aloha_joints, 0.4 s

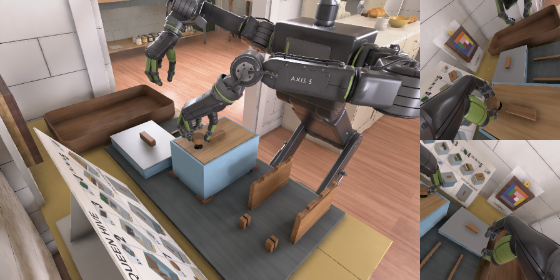R joints 126 57 -108 111 82 -72 55, 497 -244 229, 0 0 -100, 100 0 0, 25, tips 15 27 125, 24 66 126, 6 67 125, -10 40 66, -21 39 59. L joints 101 26 -93 85 92 -54 11, 558 2 167, 2 -3 -100, -64 77 -4, 26, tips 15 -27 124, 24 -68 125, 6 -67 125, -10 -43 56, -22 -42 51. Torso joints 329. Base. Camera 909 446 549, -54 -62 -57, -75 66 0
[1.757, 0.452, -1.615, 1.487, 1.609, -0.946, 0.198, 0.27, 0.015, -0.027, 0.124, 0.024, -0.068, 0.125, 0.006, -0.067, 0.125, -0.010, -0.043, 0.056, -0.022, -0.042, 0.051, 2.203, 0.998, -1.893, 1.940, 1.437, -1.260, 0.968, 0.26, 0.015, 0.027, 0.125, 0.024, 0.066, 0.126, 0.006, 0.067, 0.125, -0.010, 0.040, 0.066, -0.021, 0.039, 0.059, 0.329, 0.000, 0.000, 0.000]

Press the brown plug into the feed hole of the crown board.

[1.732, 0.451, -1.620, 1.484, 1.601, -0.935, 0.196, 0.12, 0.016, -0.038, 0.121, 0.023, -0.062, 0.124, 0.006, -0.063, 0.123, -0.010, -0.044, 0.055, -0.021, -0.041, 0.051, 2.203, 0.998, -1.893, 1.941, 1.437, -1.260, 0.968, 0.27, 0.015, 0.026, 0.125, 0.024, 0.066, 0.126, 0.006, 0.067, 0.126, -0.010, 0.040, 0.066, -0.021, 0.039, 0.059, 0.329, 0.000, 0.000, 0.000]
